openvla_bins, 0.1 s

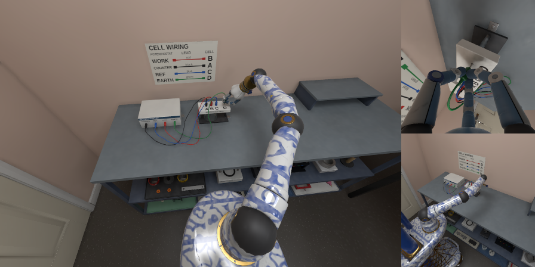R 160 -204 925, -47 28 83, -22 88 -42, 5, tips 0 -13 146, 4 2 142, -11 8 146. Base. Camera 727, 0 -64 -77

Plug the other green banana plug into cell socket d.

129 130 130 128 128 128 0 128 128 128 128 128 128 128 128 128 128 128 128
